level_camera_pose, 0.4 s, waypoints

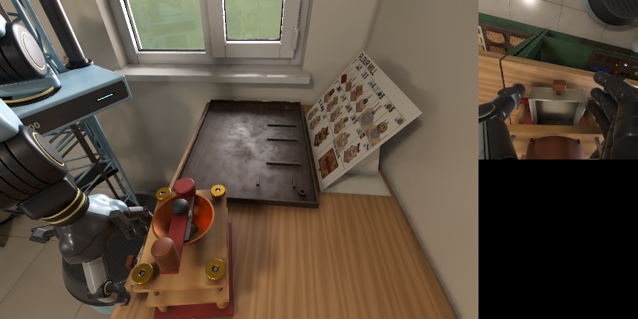R -237 465 222, 20 98 2, -5 -1 100, 115, tips 0 -70 176, 30 68 178, 0 69 178, -30 68 178. Camera 1364, -2 66 75, 100 3 0
R441616305520598502495499600115t500500500i500500500m500500500r500500500

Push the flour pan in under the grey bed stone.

R430617305520598502495499600115t500499500
